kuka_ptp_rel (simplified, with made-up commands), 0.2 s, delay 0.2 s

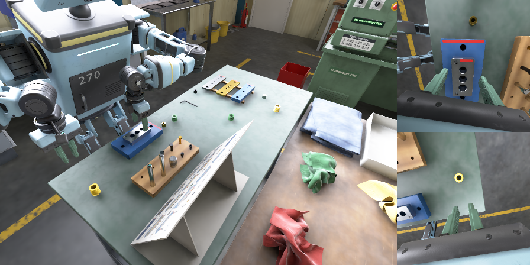R joints 131 68 -109 129 -84 85 56, 374 -300 151, 0 0 -100, 6 -100 0, 22. L joints 101 13 -89 115 81 -93 3, 341 -8 83, 0 0 -100, 99 -15 0, 70. Torso joints 457. Base. Camera 944 -408 660, -44 60 -67, 78 62 4

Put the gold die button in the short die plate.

L: PTP_REL {A1 0.41, A2 5.38, A3 -0.41, A4 3.25, A5 0.16, A6 0.76, A7 -17.41}
